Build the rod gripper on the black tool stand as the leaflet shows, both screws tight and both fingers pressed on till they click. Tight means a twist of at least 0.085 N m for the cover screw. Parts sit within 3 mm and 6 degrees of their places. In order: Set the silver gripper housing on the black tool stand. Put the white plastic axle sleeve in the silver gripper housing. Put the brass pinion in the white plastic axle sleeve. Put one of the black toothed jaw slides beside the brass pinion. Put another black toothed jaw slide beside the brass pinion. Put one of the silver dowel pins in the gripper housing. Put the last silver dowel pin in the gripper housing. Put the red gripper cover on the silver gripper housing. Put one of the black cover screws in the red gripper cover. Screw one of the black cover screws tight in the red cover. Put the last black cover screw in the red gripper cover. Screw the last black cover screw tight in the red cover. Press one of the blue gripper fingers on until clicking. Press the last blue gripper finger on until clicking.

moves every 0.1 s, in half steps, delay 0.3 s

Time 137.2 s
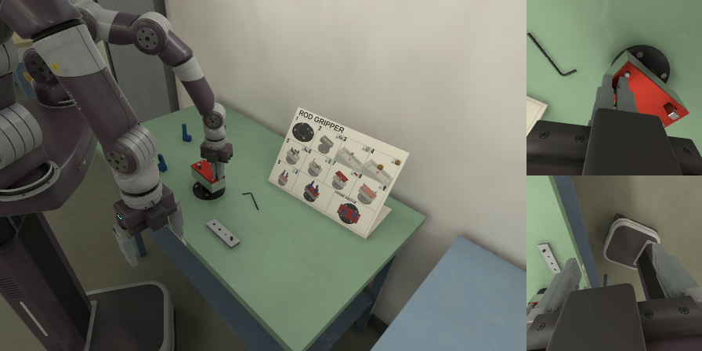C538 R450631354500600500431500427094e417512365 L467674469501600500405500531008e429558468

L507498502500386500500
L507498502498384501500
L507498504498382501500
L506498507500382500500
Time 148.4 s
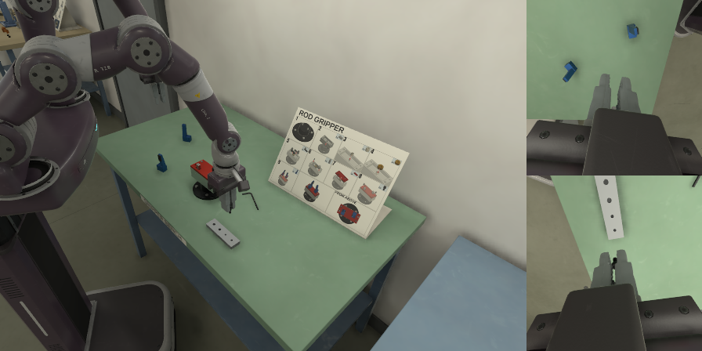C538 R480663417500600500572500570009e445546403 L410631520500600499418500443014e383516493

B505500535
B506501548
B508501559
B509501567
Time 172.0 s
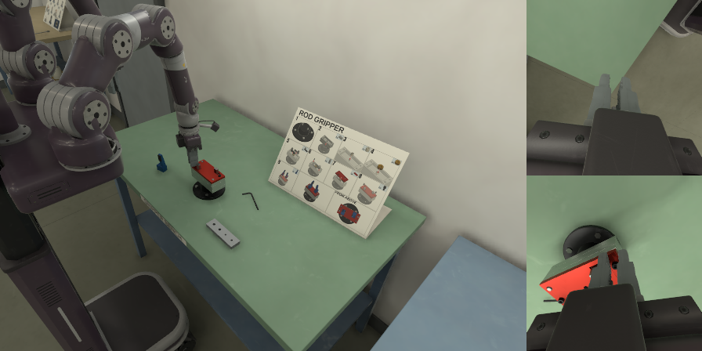C538 R442676486500600500447500585013e433552463 L363631539500600499455500411014e352516502

R498500507500616500500
R500500506500616500500
R502500506500616500500
R503500505500616500500
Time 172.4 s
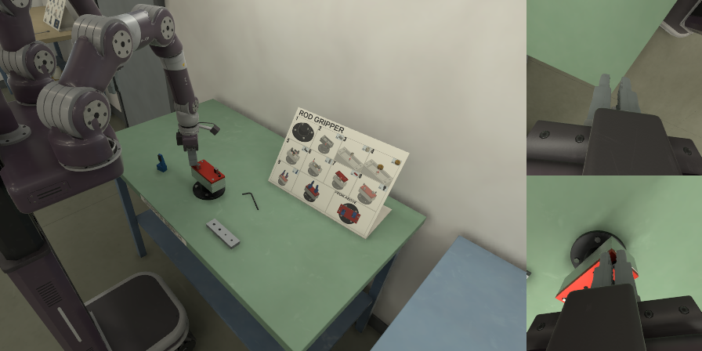C538 R442675487500600500493500600008e432553463 L363631539500600499455500411014e352516502

R505500505499616498500
R507500504499616498500
R507500502502616499500
R508500500502618499500
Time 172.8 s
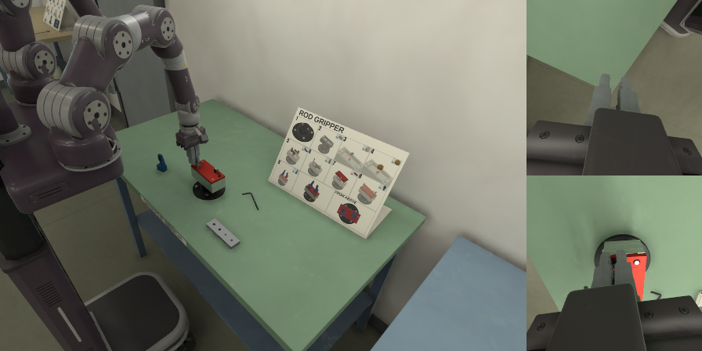C538 R443676488500600500573500569008e432553464 L363631539500600499455500411014e352516502

R508500500499608498500
R506500498499566498500
R502498499502522499500
R502498499502504499500
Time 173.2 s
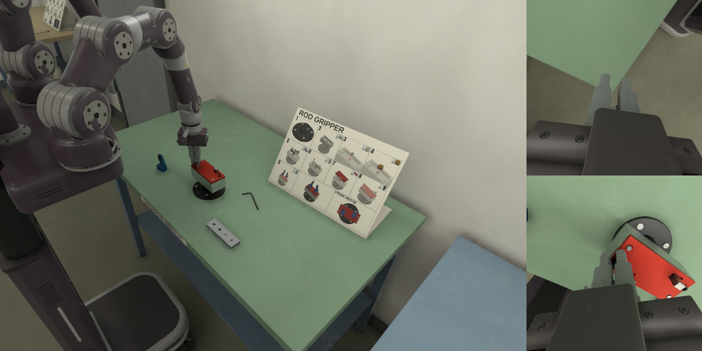C538 R444676489500600499599500488008e433554464 L363631539500600499455500411014e352516502

hold
hold
R498500501502450499510
R494500500502400499505
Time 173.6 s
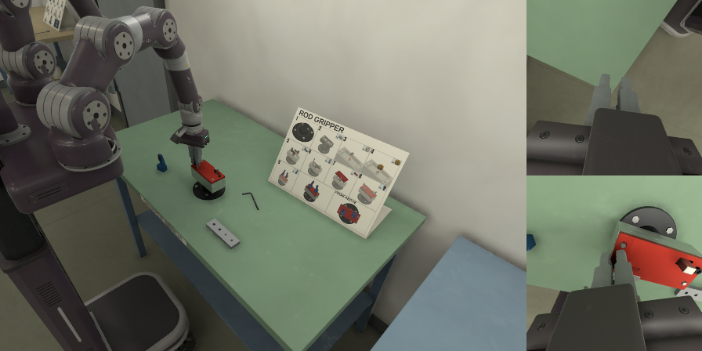C538 R445676489500600499595500468008e434554464 L363631539500600499455500411014e352516502

R493500498500382500500
R493498496500384500500
R492498494502384501500
R494498491502384501500
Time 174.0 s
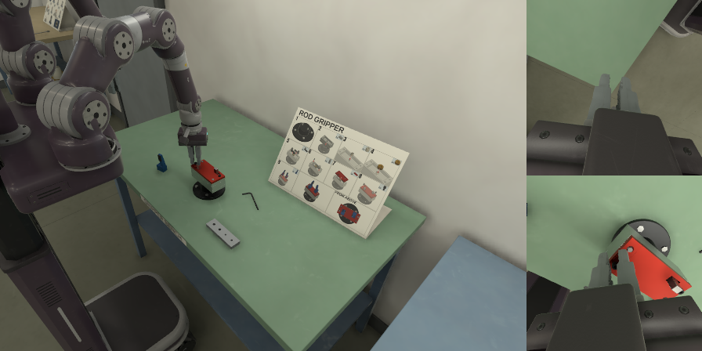C538 R444676489500600499599500515013e433554464 L363631539500600499455500411014e352516502

R495498489500384500500
R497498488500384500500
R497500490500384500500
R500500492500384500500
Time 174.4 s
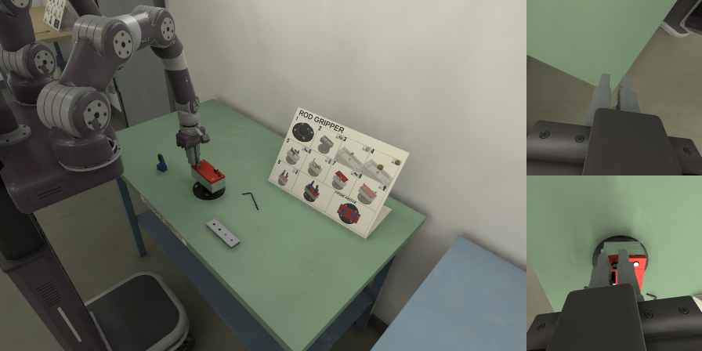C538 R443676488500600500560500580013e432553464 L363631539500600499455500411014e352516502

R502498491502384501500
R504498491502400501500
R501498496500480500500
R498498501500570500487
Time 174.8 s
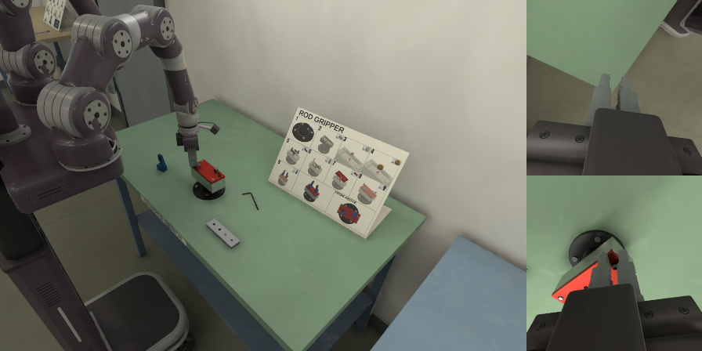C538 R442676487500600500466500594013e432553463 L363631539500600499455500411014e352516502

R497498505500610500500
R497498505499616498500
R500498506499616498500
R502498506500616500500
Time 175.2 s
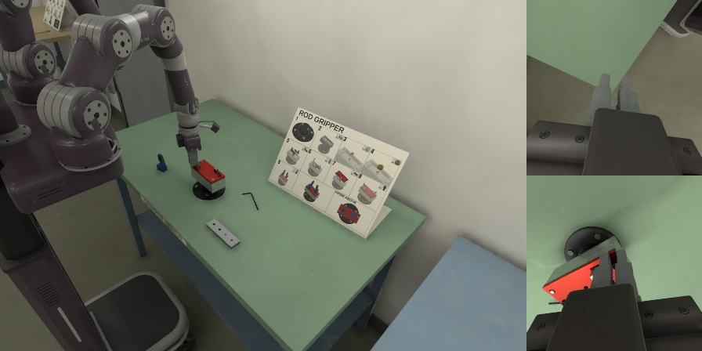C538 R442676486500600501471499596009e433553463 L363631539500600499455500411014e352516502

R503498505500618500500
R505498505500618500500
R507498504500616500500
R509498502501616498500
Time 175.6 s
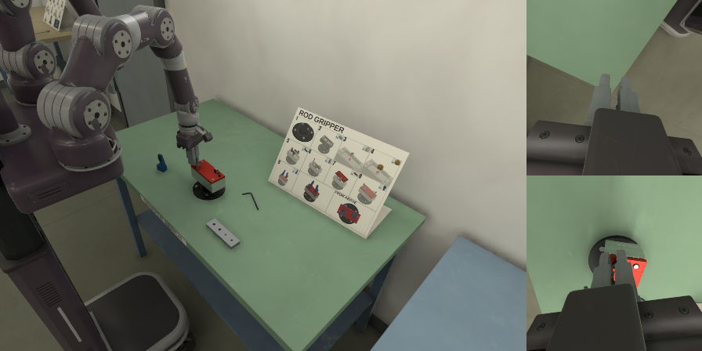C538 R442676488500600500556500583008e432553464 L363631539500600499455500411014e352516502

R508498500501616498500
R508498500500600500500
R502498499500518500500
R496498499502430499510
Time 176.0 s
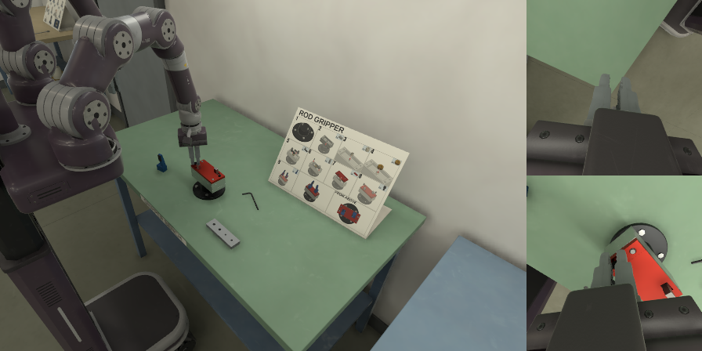C538 R444676489500600499600500509008e433554464 L363631539500600499455500411014e352516502

R493498498502390499505
R493500496500382500500
R492498494500384500500
R494498491502384499500
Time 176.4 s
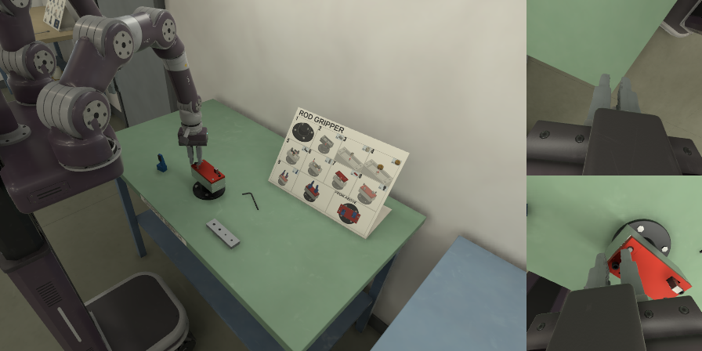C538 R444676489500600500599500515018e433554463 L363631539500600499455500411014e352516502

R495498491502384501500
R497500488500384500500
R499500488500384500500
R499498490500384500500
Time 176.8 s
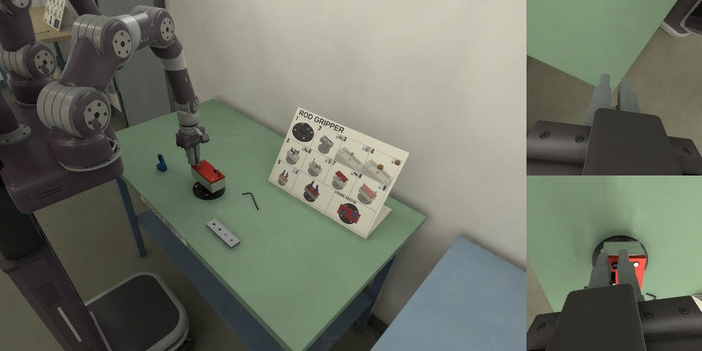C538 R442676488501600500550499586013e432553463 L363631539500600499455500411014e352516502

R501498489500384500500
R502498491501400502500
R501498498500482500500
R499498502500570500487
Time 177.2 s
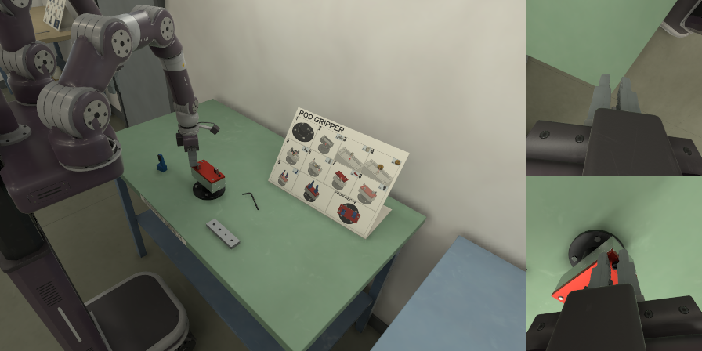C538 R442676486500600500465500594013e432553463 L363631539500600499455500411014e352516502

R497498505500610500500
R500498506500616500500
R500500506499616498500
R501500504499616498500
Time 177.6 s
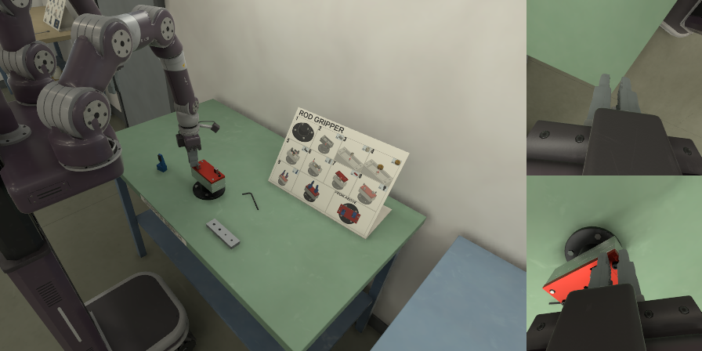C538 R442676486500600500471500596013e432553463 L363631539500600499455500411014e352516502

R503498503500616500500
R505498505500616500500
R507498502499616498500
R509498502501616498500
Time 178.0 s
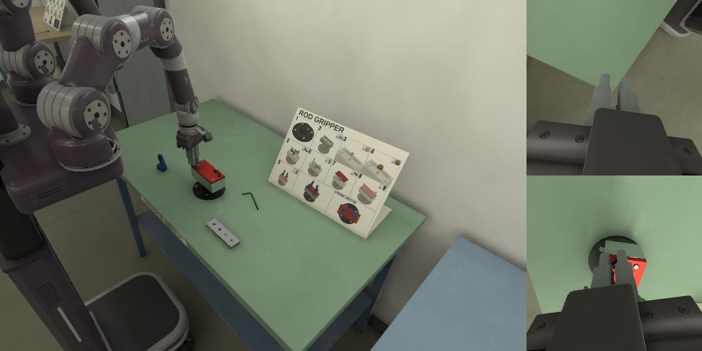C538 R442676488500600500556500583009e432553463 L363631539500600499455500411014e352516502

R508498500502616499500
R510498497501608498500
R506498498499568498500
R504498499500524500500
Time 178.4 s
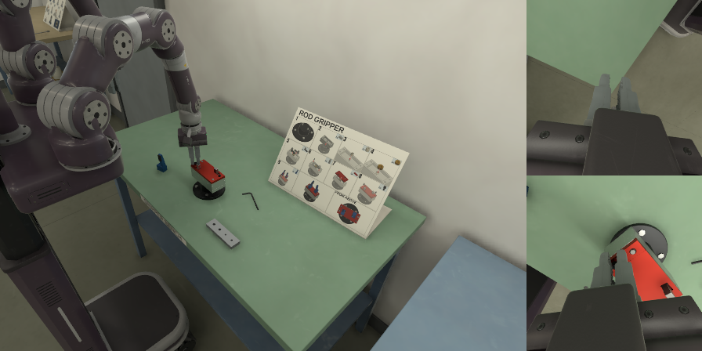C538 R444676489500600499600500510009e433554464 L363631539500600499455500411014e352516502

hold
hold
R498498499502450499510
R496498499502400499504
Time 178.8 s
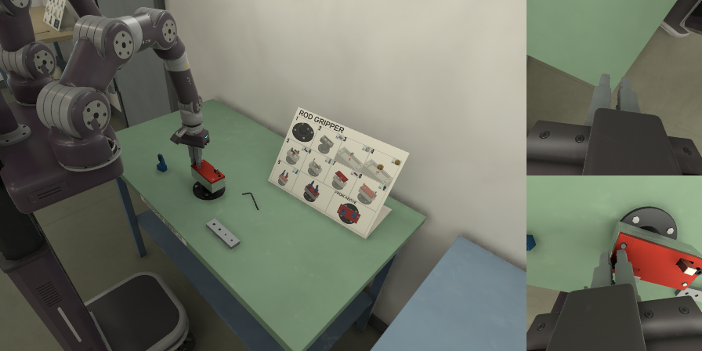C538 R445676489500600499595500468009e433554463 L363631539500600499455500411014e352516502

R493498498500382500500
R490498494500382500500
R492498492500384500500
R494498491500384500500
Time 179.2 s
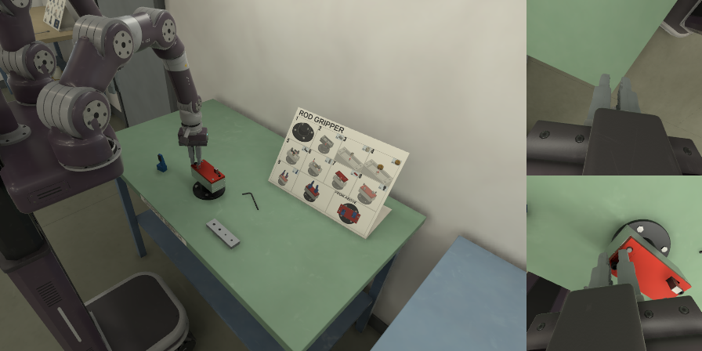C538 R444676489500600500599500515013e433554463 L363631539500600499455500411014e352516502

R495498491501382502500
R497498490501384502500
R499498490502384499500
R499500490502384499500
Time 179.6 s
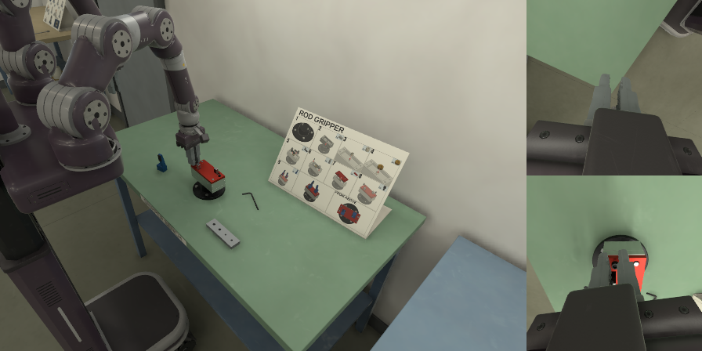C538 R442676488501600500551500586013e432554463 L363631539500600499455500411014e352516502

R501498489501382502500
R504498491501400502500
R501498496500482500500
R496498501499568498487
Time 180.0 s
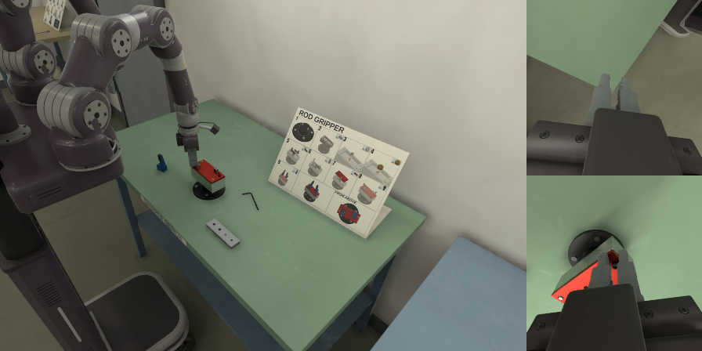C538 R442676486500600500465500594013e432553463 L363631539500600499455500411014e352516502

R495498505499610498500
R500498506500618500500
R500498506502618499500
R502498508502616499500
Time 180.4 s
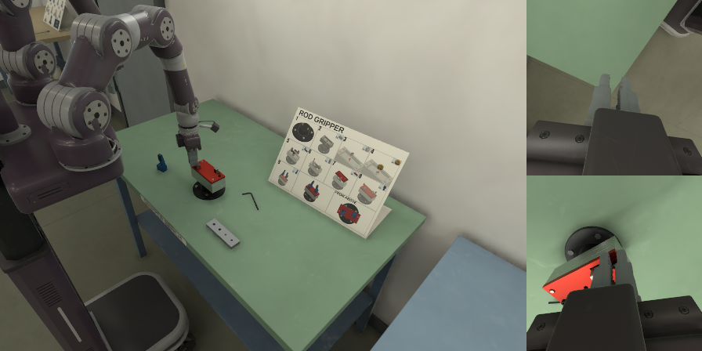C538 R442676486500600500470500595009e432553463 L363631539500600499455500411014e352516502

R503498505500616500500
R505498505500616500500
R507498502500616500500
R509498502499618498500
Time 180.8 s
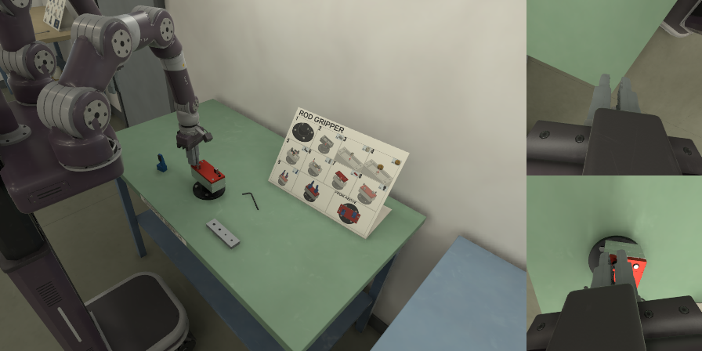C538 R442676488500600500556500583009e432553463 L363631539500600499455500411014e352516502

R508498500499616498500
R508498498499600498500
R502498499502518499500
R496498499502430499510
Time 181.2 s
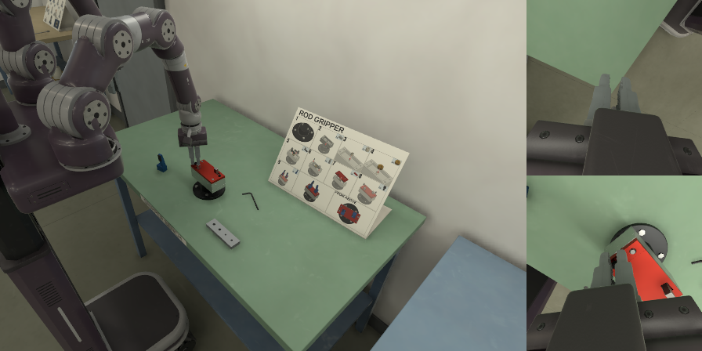C538 R444676489500600499600500509009e433554463 L363631539500600499455500411014e352516502

R493498498502390499504
R493498498500382500500
R494498493500382500500
R494498491500384500500
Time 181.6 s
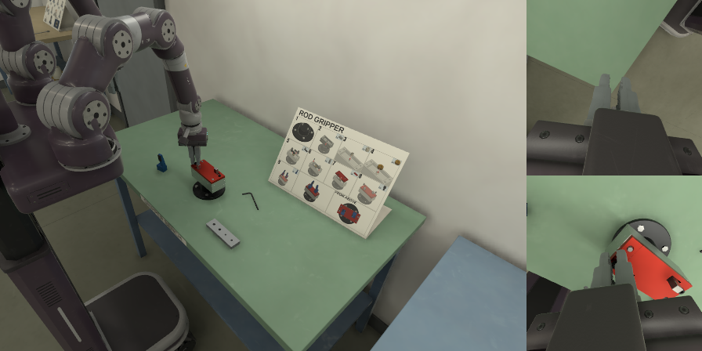C538 R444676489500600500599500515018e433554463 L363631539500600499455500411014e352516502

R493498489501384502500
R495498489501384502500
R499498490502384499500
R502500491502384499500
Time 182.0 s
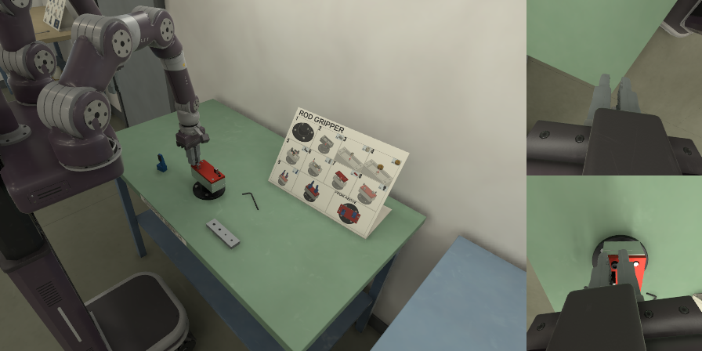C538 R442676488501600500551500586013e432554463 L363631539500600499455500411014e352516502

R503500489500382500500
R503498489500400500500
R499498496500482500500
R496500501500570500487
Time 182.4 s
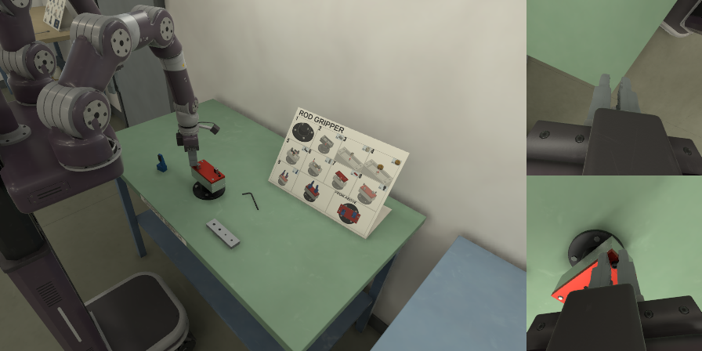C538 R442676487500600500465500594013e432553463 L363631539500600499455500411014e352516502

R497498505500608500500
R500498506500616500500
R500498506500618500500
R502498506500618500500
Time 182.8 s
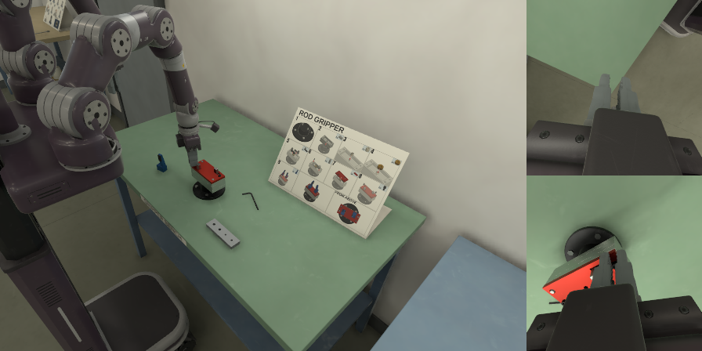C538 R442676486500600500471500596009e432553463 L363631539500600499455500411014e352516502

R503498505500616500500
R505498505499616498500
R507498502499616498500
R509498502501616498500
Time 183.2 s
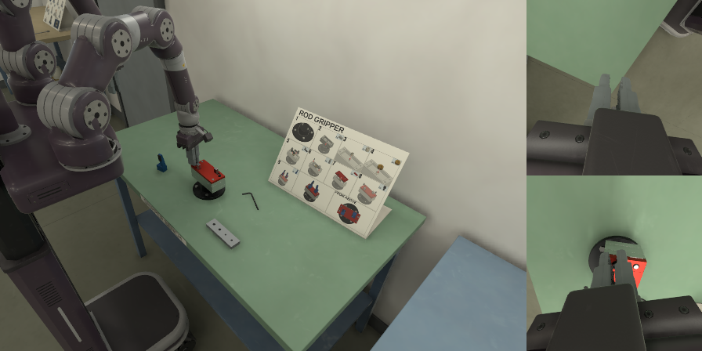C538 R442676488500600500556500583009e432554463 L363631539500600499455500411014e352516502

R508498500501616498500
R508498498502608499500
R506498498500568500500
hold
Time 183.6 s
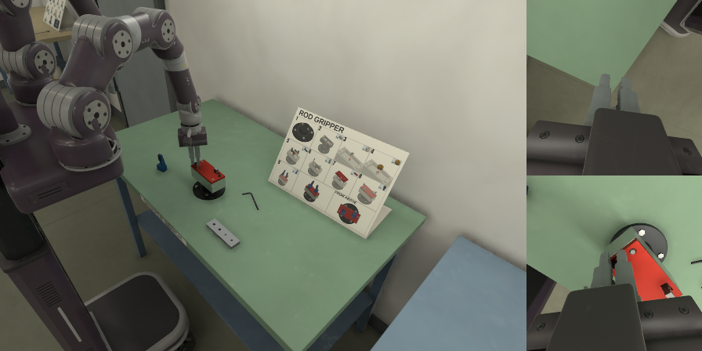C538 R444676489500600499598500520009e432554463 L363631539500600499455500411014e352516502

hold
hold
R498498499502450499510
R494496500502402499504
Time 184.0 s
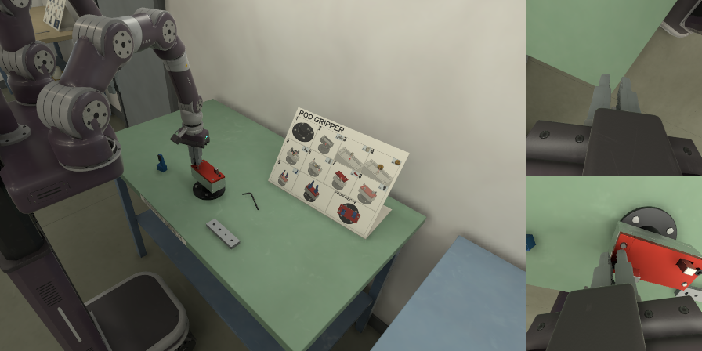C538 R445676489500600499595500469009e433555463 L363631539500600499455500411014e352516502

R491498496500384500500
R492498494500382500500
R492498494500384500500
R494498491502384499500
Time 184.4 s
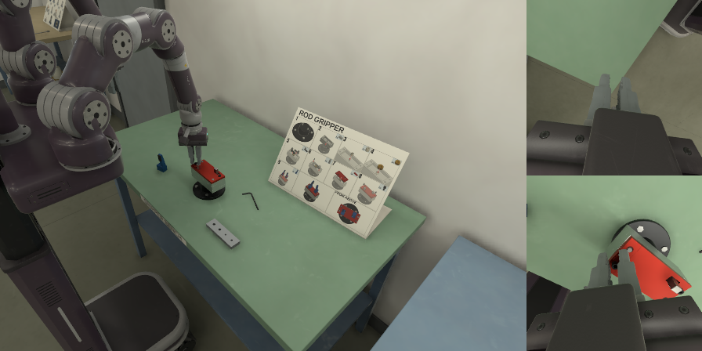C538 R444676489500600500599500515013e433554463 L363631539500600499455500411014e352516502

R495500491502384501500
R497500490501382502500
R499498488500384500500
R499498490500384500500
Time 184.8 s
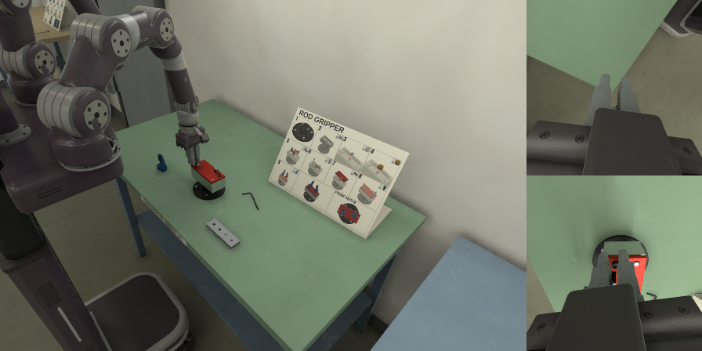C538 R442676488501600500551499586013e432553463 L363631539500600499455500411014e352516502

R502498491500384500500
R504498491500400500500
R501498496500482500500
R497498503502570499487
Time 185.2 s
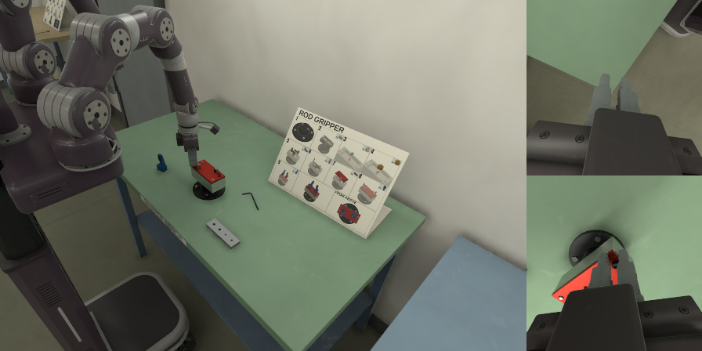C538 R442676486500600500465500594013e432553462 L363631539500600499455500411014e352516502

R497498505502610499500
R500498506500616500500
R502498506500616500500
R502498506500616500500
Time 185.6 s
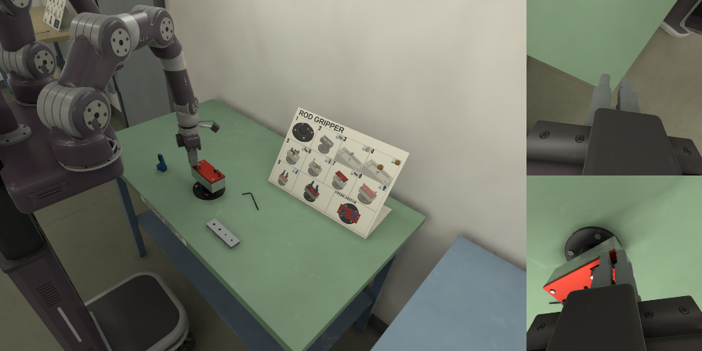C538 R442676486500600500461500592009e432553462 L363631539500600499455500411014e352516502

R503498505500616500500
R505498505500616500500
R507498502500616500500
R509498502499616498500
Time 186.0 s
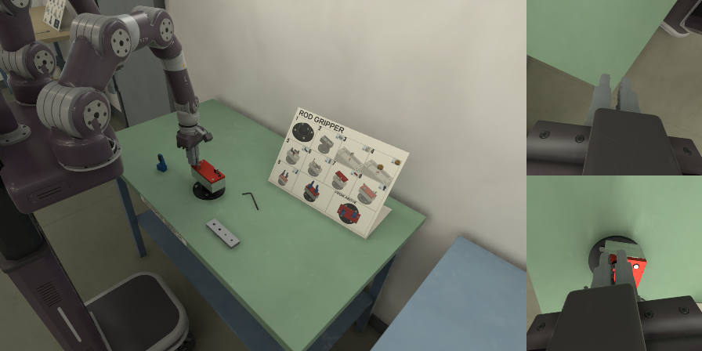C538 R442676488500600500556500583008e432554463 L363631539500600499455500411014e352516502

R508498500499616498500
R508498498500600500500
R502498499502518499500
R496498499502432499510
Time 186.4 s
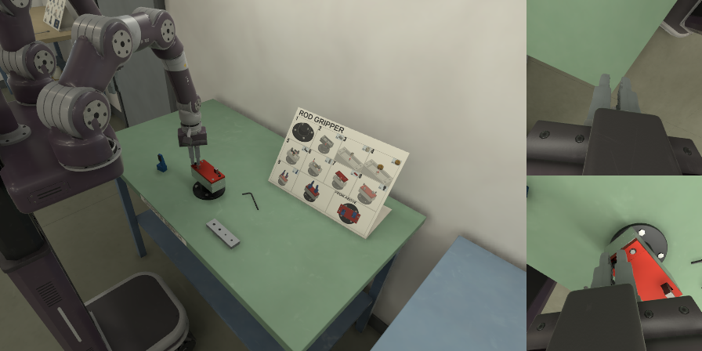C538 R444676489500600499600500509008e432554463 L363631539500600499455500411014e352516502

R493498498502390499505
R493498496500380500500
R492500494500382500500
R494498491501384502500
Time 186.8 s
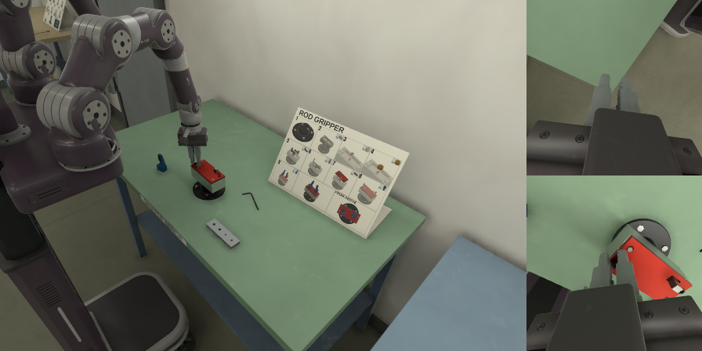C538 R444676489500600500599500514018e433554463 L363631539500600499455500411014e352516502

R495498489501384502500
R497498490500384500500
R497498490502384499500
R499498490500384500500
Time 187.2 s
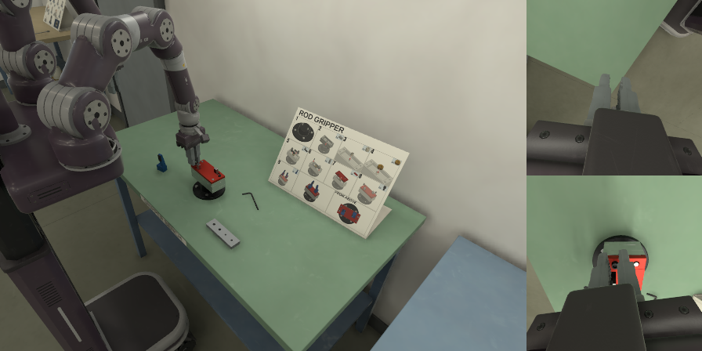C538 R442676488500600500551500586013e432554463 L363631539500600499455500411014e352516502

R503500489500384500500
R504500491501400502500
R501498496500482500500
R497498503500568500487
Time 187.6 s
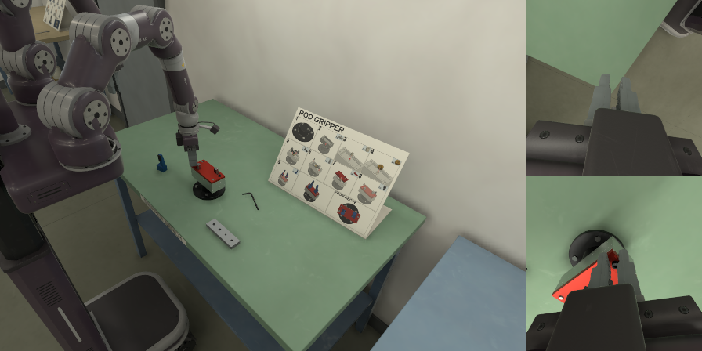C538 R442676486500600500465500594013e432553462 L363631539500600499455500411014e352516502

R495498505502610499500
R498498507499618498500
R500498506500616500500
R502498506500616500500
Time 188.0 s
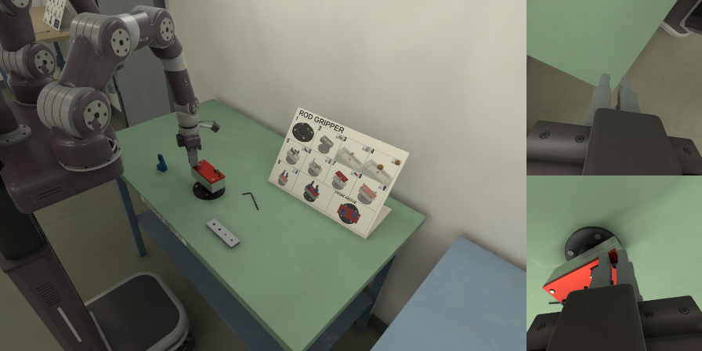C538 R442676486500600500471500596009e432553462 L363631539500600499455500411014e352516502

R503498505500616500500
R505498505500616500500
R507498502499616498500
R509498502499616498500
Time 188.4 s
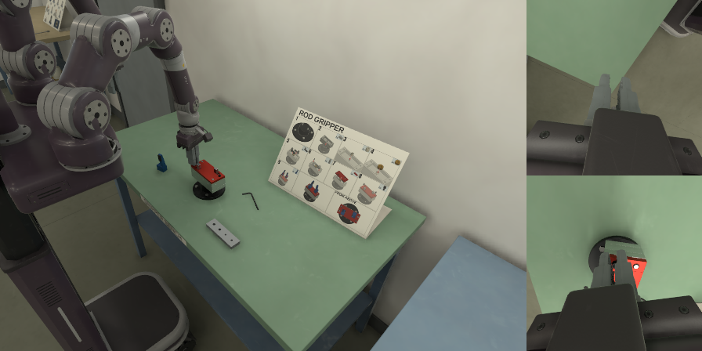C538 R442676488500600500556500583008e432554463 L363631539500600499455500411014e352516502

R508498500502616499500
R508498498502608499500
R506498498499568498500
hold
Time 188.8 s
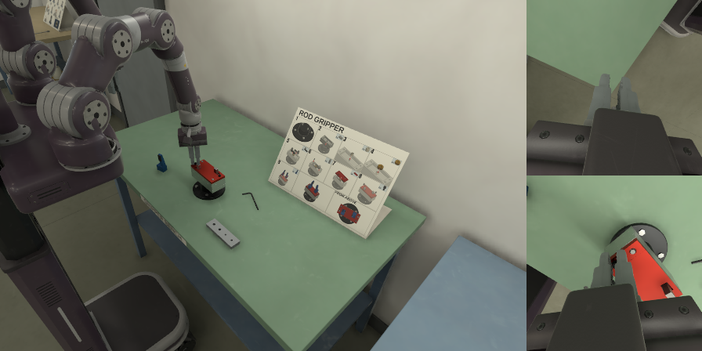C538 R444676489500600499600500509008e432554463 L363631539500600499455500411014e352516502

hold
R502498499502500499500
hold
hold
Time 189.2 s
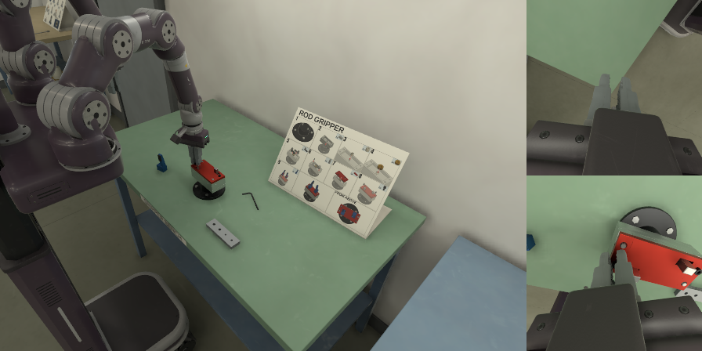C538 R445676489500600499595500469008e433555463 L363631539500600499455500411014e352516502

R498498499500450500510
R494496500502400499505
R493498498502382499500
R492498494500382500500
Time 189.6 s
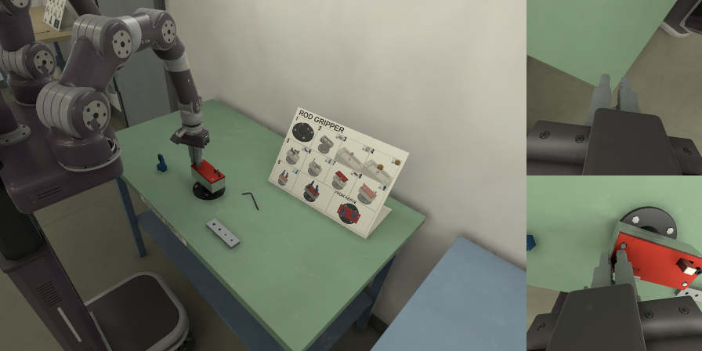C538 R445676489500600499596500472008e433555463 L363631539500600499455500411014e352516502

R492498492500384500500
R494498491500384500500
R495498491500384500500
R497498490501384502500
